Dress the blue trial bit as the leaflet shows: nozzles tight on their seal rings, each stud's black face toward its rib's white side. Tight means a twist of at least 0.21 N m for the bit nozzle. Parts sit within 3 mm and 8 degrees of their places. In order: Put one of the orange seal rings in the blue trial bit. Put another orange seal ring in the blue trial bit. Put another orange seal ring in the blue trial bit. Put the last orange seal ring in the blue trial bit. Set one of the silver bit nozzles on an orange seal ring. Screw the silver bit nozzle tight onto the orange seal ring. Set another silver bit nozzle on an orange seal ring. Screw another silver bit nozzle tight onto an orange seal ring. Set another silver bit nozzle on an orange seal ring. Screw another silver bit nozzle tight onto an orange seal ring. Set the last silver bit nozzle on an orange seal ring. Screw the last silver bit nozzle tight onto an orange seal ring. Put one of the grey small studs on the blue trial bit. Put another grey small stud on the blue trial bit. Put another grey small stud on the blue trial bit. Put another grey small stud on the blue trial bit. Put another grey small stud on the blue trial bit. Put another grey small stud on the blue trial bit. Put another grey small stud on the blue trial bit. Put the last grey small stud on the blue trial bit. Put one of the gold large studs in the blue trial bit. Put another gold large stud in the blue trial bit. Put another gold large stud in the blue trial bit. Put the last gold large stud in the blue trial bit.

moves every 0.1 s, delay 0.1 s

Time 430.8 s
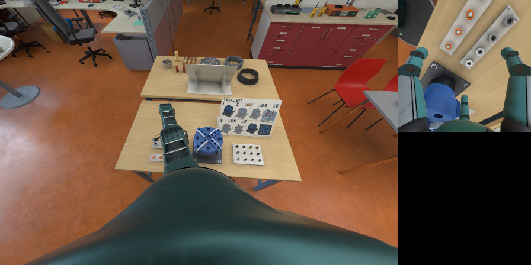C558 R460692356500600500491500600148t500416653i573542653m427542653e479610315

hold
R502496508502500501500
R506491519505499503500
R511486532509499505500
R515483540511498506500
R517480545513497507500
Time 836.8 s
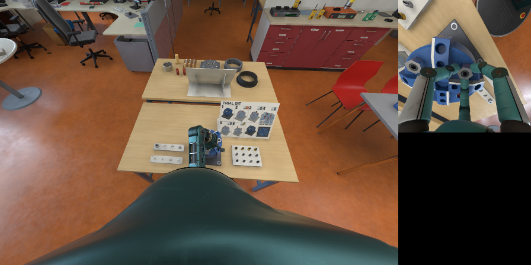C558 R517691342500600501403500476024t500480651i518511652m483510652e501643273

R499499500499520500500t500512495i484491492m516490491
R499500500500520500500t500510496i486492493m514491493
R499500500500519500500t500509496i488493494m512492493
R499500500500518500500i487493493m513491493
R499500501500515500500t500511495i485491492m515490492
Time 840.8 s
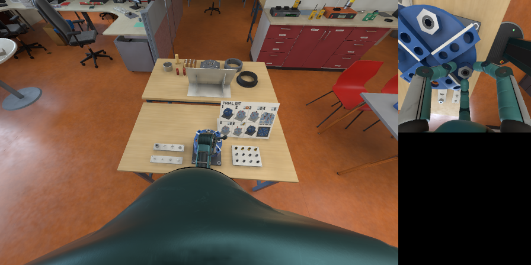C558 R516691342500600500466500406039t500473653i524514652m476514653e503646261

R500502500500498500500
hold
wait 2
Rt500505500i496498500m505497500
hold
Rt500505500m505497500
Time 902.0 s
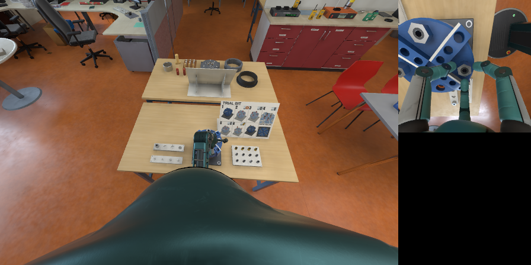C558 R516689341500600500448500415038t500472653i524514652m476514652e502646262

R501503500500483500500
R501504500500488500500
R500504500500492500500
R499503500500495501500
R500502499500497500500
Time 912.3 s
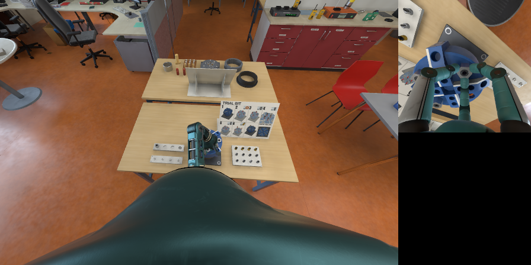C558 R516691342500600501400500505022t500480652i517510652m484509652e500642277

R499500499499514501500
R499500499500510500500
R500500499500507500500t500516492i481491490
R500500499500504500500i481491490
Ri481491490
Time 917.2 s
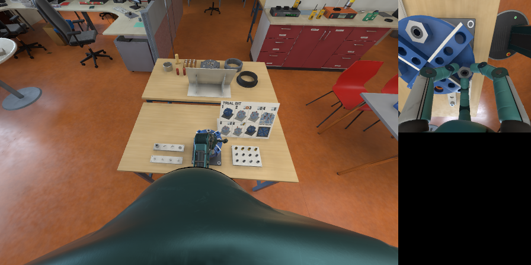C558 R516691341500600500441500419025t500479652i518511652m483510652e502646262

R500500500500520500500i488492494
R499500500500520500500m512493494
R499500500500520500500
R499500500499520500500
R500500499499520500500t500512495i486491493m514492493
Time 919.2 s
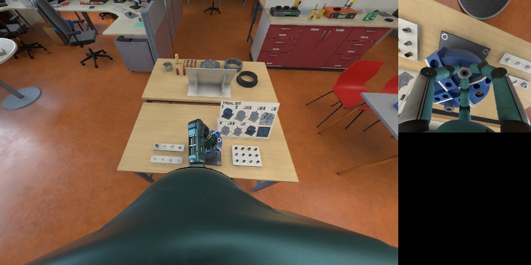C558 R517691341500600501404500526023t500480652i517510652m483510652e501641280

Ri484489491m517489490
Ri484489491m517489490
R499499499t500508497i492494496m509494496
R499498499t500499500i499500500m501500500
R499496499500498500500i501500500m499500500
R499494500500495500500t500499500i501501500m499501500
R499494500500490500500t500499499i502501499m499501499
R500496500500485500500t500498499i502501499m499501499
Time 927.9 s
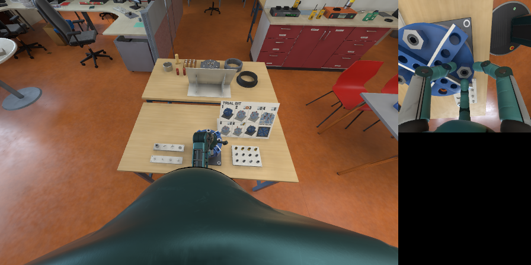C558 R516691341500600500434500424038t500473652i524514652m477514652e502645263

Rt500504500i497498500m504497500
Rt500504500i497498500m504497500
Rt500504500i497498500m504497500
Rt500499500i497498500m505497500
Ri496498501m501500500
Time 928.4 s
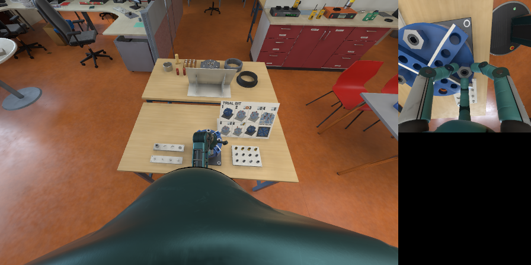C558 R516691341500600500434500424026t500478653i519511652m482510653e502645263

Rt500506498i494497498m507496497
Rt500517493i483490489m519489488
Rt500523489i474485482m528484481
R500500500500502500500t500518492i479488487m523487486
R500499500500505500500t500520490i477487485m525486483
R500499500500508500500t500522489i474485483m527484481
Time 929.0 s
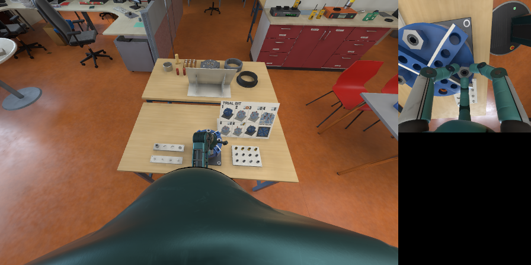C558 R516691341499600500434500425022t500480652i517510652m484509652e502645263

R500500500500512500500t500520490i477487485m525486484
R500499500500515500500t500522488i474485482m527485481
R499499500500516500500t500524487i472484480m530483478
R499499500500517500500m530483478
R500499500500517500500
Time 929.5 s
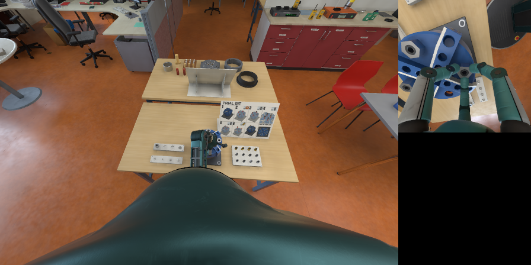C558 R516691341500600500418500442022t500480652i517510651m484509652e501645266

R500499500500515500500m530484479
R500499500500513500500
R501499499500510500500
R501499499499507500500
R501499499499505500500
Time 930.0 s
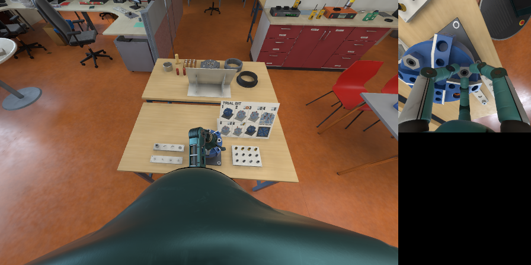C558 R516691341500600501408500460021t500480652i517510651m484509652e501644269

hold
hold
R500499499500503500500
R500499499500506500500i472485481m530484479
R501499500500509500500i472485481m530484479
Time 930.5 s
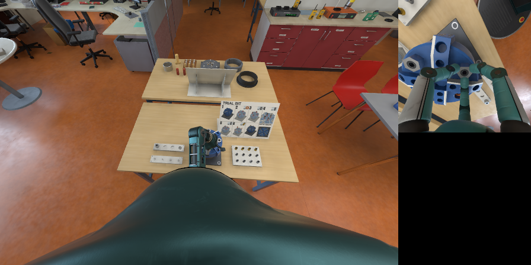C558 R517691341500600500406500465021t500480652i517510651m484509652e501644270

R500499500500511500500i472485481m530484479
R500499500500511500500i471485481m530484479
R500499499500509500500i471485481m530484479
R500500499500507500500i471485481m530485479
R500500499500505500500i471485481m530485479
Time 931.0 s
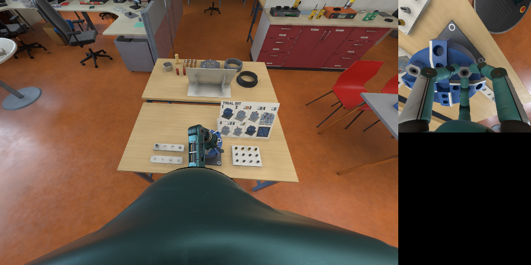C558 R516691341500600500402500478021t500480652i517510651m484509652e501643272

Ri471485481m530485479
Ri471485481m530485479
Ri471485481m530485479
Ri471485481m531485479
Rt500519490i478489486m524488485
R500499499t500507497i492496496m509496496
R500497499t500499500i501500500m499500500
R500493499t500499500
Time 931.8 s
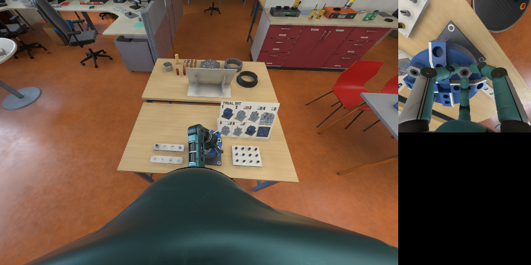C558 R517691341500600500402500481023t500479652i517510652m484509652e501643272

R500489499t500499500i501501500m499500500
R500483500t500499500i501501500
R499481501500498500500t500499500m497502500
R495485502499491500500t500499500i502501500
R488492503499485500500t500499500
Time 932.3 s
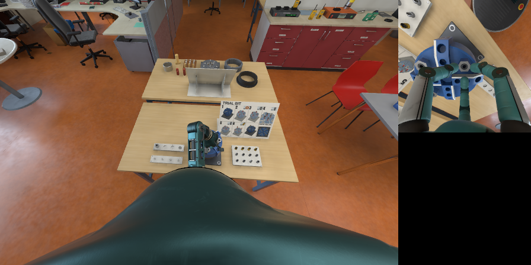C558 R516684342500600501402500480028t500477652i519511652m481511652e501643274

R478496506500481500500t500499500
R470497509500480500500
R463497511500480500500t500499500
R458498513500481500500
R454499515500481501500
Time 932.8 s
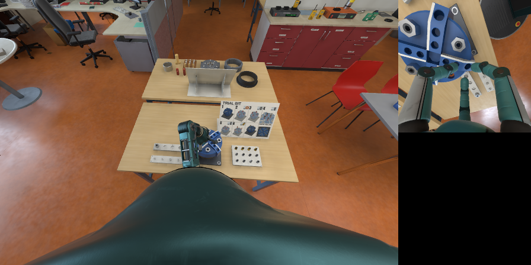C558 R500682346500600500416500446031t500476652i520512652m479512652e497643275

R453500516500481501500
R454500516501480501500
R457500514501480500500
R461499511500481500500
R463499509500481501500
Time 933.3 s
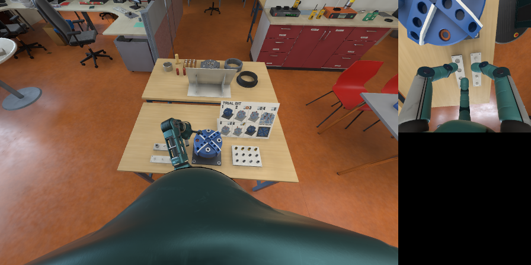C558 R478682354501600500439500421031t500476652i520512652m479512652e489640280

R464500509500480501500
R464502509500480501500
R463501510500481501500
R460500511501481501500
R459499511501480500500
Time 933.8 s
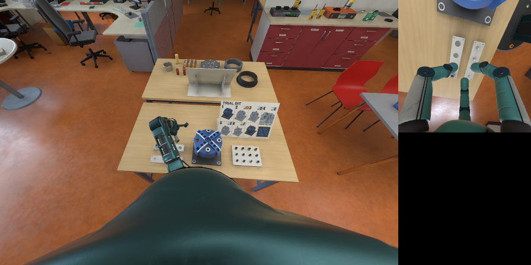C558 R460682358500600499467499406031t500476652i520512652m479512652e484638283

R460499510500480500500
R461499511500481501500
R461501512500481501500
R460502512501480501500
R462502511501481501500
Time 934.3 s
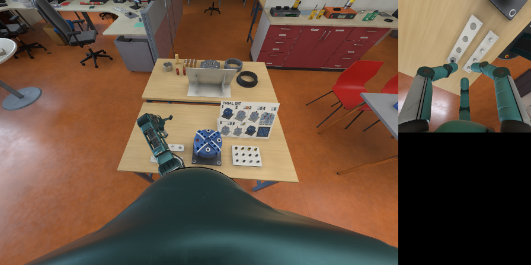C558 R438682364501600499505499400031t500476652i520512652m479512652e474630292

R466502509501483501500
R471502507500486500500
R476502505500488500500
R482501505500491501500
R487500504500493501500
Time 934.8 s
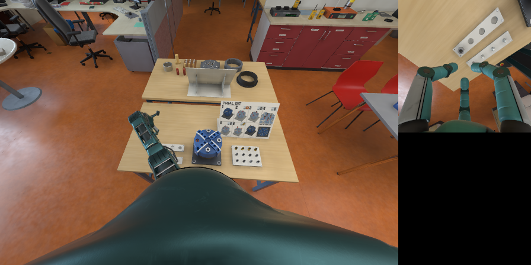C558 R424684368501600499529499404031t500476652i520512652m479512652e467622298

R489500503500495501500
R492500501501497500500
R496500500501498500500
hold
hold
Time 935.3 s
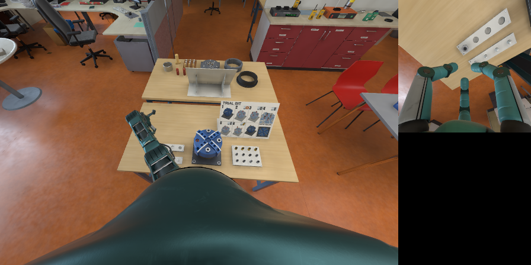C558 R420684369500600500534500406031t500476652i520512652m479512652e465620299

R500500500
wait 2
R500503500
R500508500e500508501
R500515500e500516501
R500522500e500522501
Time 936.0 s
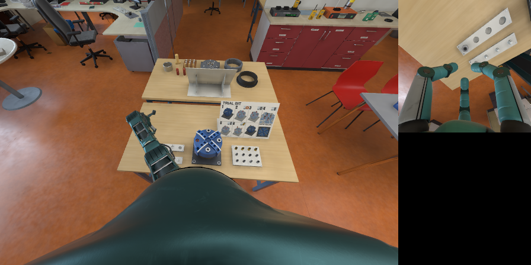C558 R420684369500600500534500406031t500476652i520512652m479512652e465621299

R500526501e500522501
R500528500e500522501
R500525500e500522501
R500522500e500522500
R500521500e500522500
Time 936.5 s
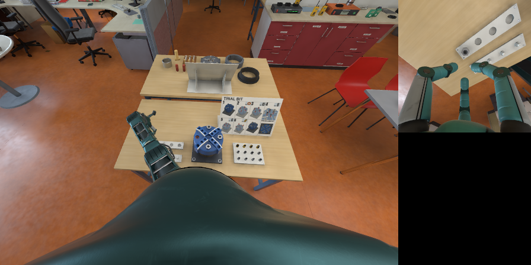C558 R420686369500600500534500406031t500476652i520512652m479512652e465621299

R501522500e501522500
R500520500e501522500
R500520500e500522500
R500521500e500522500
R500522500e500521500
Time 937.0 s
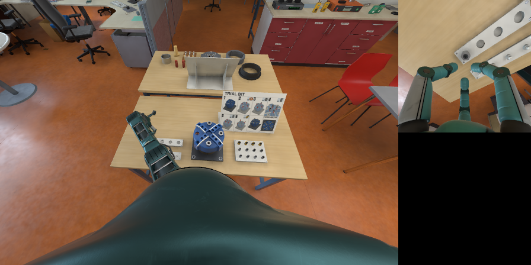C558 R420685369500600500534500406031t500476652i520512652m479512652e465620299

R500521500e500521500
R500521500e500521500
R500520500e500521500
R500519500e500521500
R500516500e501522500
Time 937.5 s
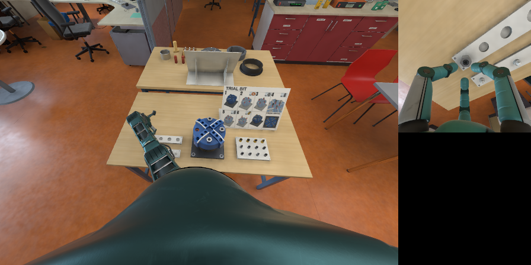C558 R420685369500600500534500406031t500476652i520512652m479512652e465621299

R500511500e501518500
hold
hold
hold
hold
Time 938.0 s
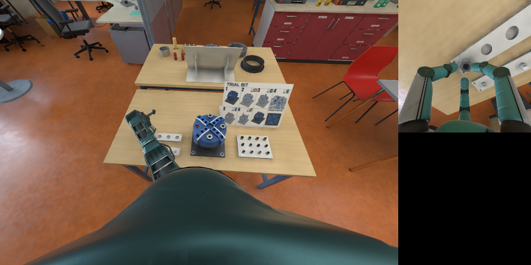C558 R420683369500600500534500406031t500476652i520512652m479512652e465620299

hold
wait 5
R501502499t500496500i504502500m496502500
R502504498
R502507498i504502501
R502508498m498501500
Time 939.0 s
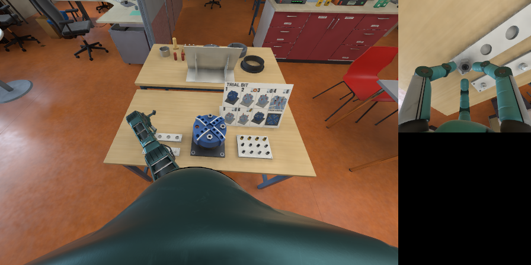C558 R421685368500600500534500406039t500472652i524514652m476514652e465621298

R502510498t500499500
R501511499
R500510500
R500508501
R500505501
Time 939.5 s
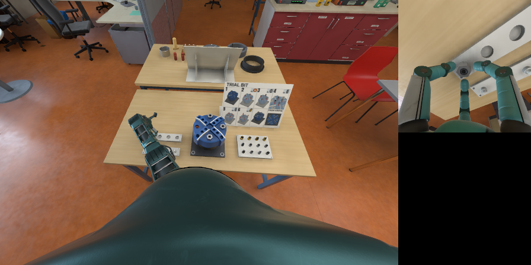C558 R421689368500600500534500406041t500471652i525514653m475514652e465621299

R500503500
hold
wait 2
Rt500504500i495497500m504497500
hold
Rt500504500i495497500m504497500
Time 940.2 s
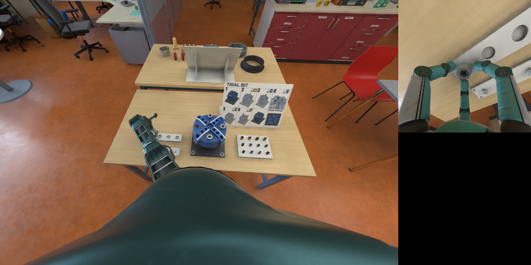C558 R421691368500600500534500406036t500473652i523513653m477513653e465620299

Rt500504501i495497500m505497500
Rt500504500i495497500
Rt500505500i495497500m505497500
Rt500501500i499500500m505497500
Rt500503499i495497498m503498499
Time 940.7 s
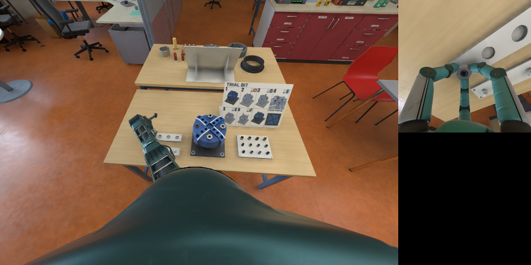C558 R421691368500600500534500406025t500478653i518510654m483510653e465620299

R500501500t500508496i489494494m509495495
Rt500511495i486492492m512493493
hold
Rm511494494
Ri487492494
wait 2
R500498500
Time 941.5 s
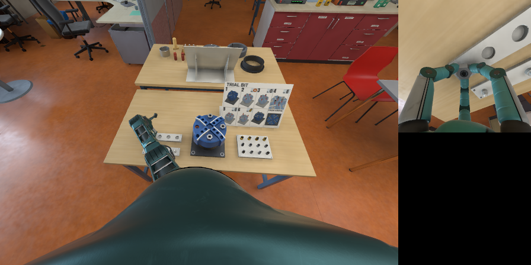C558 R421691368500600500534500406023t500479652i517510653m484509652e465620299

R500494500e500494501
R500488500e500487501
R500480500e500480501
R500475500e501478500
R500470500t500511495i486491492m512493493e501478499
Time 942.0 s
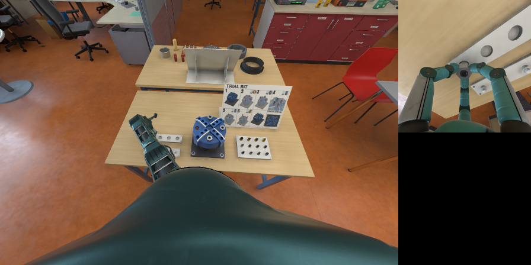C558 R421690368500600500534500406023t500479652i517510653m484509652e465619299

R500473500t500512495i484490491m514492492e501478500
R500475500t500513495i483490491m515491492e501478500
R500479500t500513494i483489490e500478501
R500478500i483489490e500478500
R501478499i483489490e500478500
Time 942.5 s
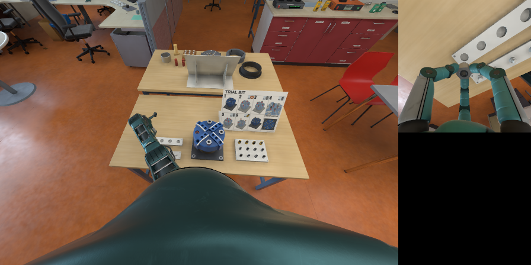C558 R421689368500600500534500406023t500479652i516510653m484509652e465621299

R501476499e501477500
R500477500e500476501
R500477500e500477501
R500477500e500478501
R500477500e500478500
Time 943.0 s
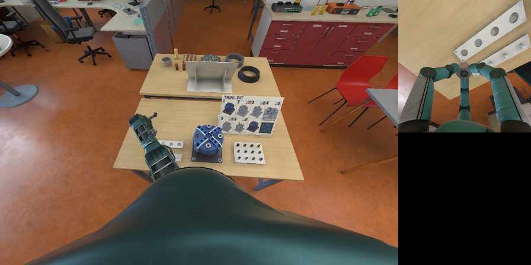C558 R421689368500600500534500406023t500479652i516509653m484509652e465620299

R500477500e500477501
R500479500e500476501
R500483500e499476502
R500490500
hold
